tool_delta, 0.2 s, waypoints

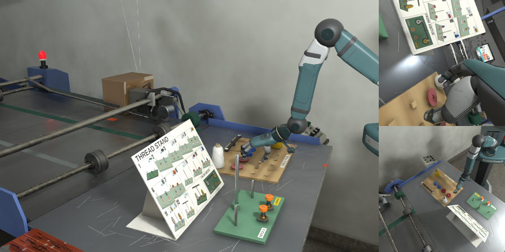R 256 667 1539, -18 90 39, -98 -21 5, 63, tips 15 8 124, 24 85 125, 6 86 125. Base. Camera 757, -1 32 95, 100 2 0

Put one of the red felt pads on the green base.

R471506521509508515499t500500500i500500500m500500500 B499500500
